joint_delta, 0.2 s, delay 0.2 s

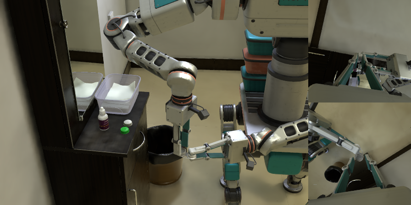R joints 17 69 -28 131 91 -105 17, 378 -393 50, 0 0 -100, 90 -44 0, 40. L joints 35 -10 -88 58 -124 -26 -109, 386 -349 23, 34 -94 0, 0 0 100, 13. Torso joints 179. Camera 1382 -346 864, -84 -11 -54, -11 99 -3

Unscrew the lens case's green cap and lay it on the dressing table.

R494491495490484507492479 L500500500499500499501487
